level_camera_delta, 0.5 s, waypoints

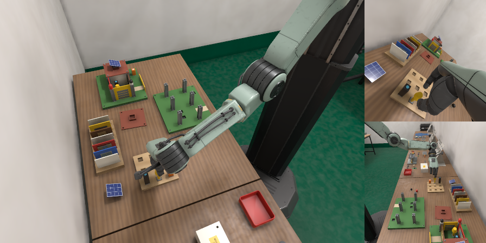R -82 767 456, 0 100 0, -35 0 94, 19, tips 20 30 148, 20 83 150, 8 52 89, -13 48 80. Base. Camera 1675, 1 75 66, 100 -1 0

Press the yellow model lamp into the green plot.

R500510501500500500499t500500500i500499500m500500500r500500499 B500500500
